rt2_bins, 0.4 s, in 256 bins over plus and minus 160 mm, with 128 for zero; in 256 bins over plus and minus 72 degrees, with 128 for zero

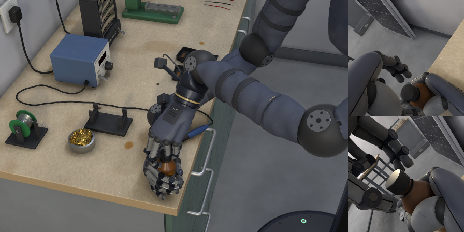R 497 -120 56, -17 98 -14, 98 17 0, 0, tips 15 41 119, 21 50 122, 5 45 121, -13 51 120, -28 80 110. L 503 -166 116, 0 0 -100, -94 -34 0, 50, tips 15 -14 124, 24 -79 125, 7 -79 125, -10 -40 64, -22 -40 58. Camera 861 527 941, -36 -65 -67, -87 49 -1

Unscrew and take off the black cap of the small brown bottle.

0 128 128 128 128 128 128 255 128 128 128 128 128 128 128 128 128 128 128 128 128 128 128 129 128 128 128 128 66 121 128 128 128 128 128 128 128 128 128 128 128 129 128 129 130
